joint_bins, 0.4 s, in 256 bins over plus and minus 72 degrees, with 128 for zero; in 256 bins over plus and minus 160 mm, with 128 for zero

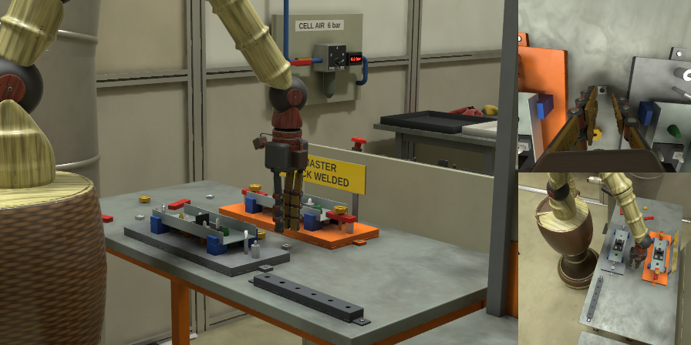R joints 8 23 36 87 0 34 61, 593 -76 58, -1 1 -100, -94 -35 1, 24. Torso joints 288. Base. Camera -264 -1592 530, 45 87 -20, 89 -46 0

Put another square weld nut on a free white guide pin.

128 131 129 126 128 126 128 46 128 128 128 128
